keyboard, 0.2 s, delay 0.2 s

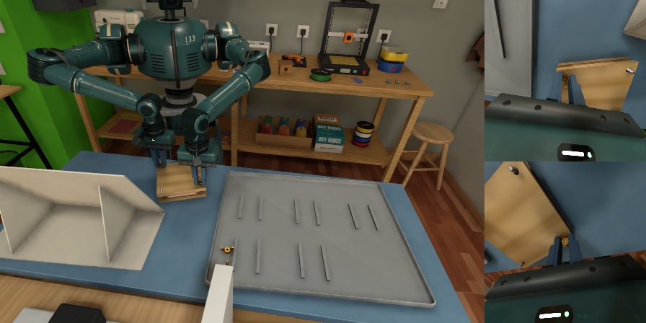R -261 565 753, 0 100 -1, -99 0 11, 13. L -116 563 665, 1 100 -1, -100 1 10, 13. Base. Camera 620, 2 59 81, 100 -3 0

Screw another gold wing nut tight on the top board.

R> e26 x2 L> e26 x2
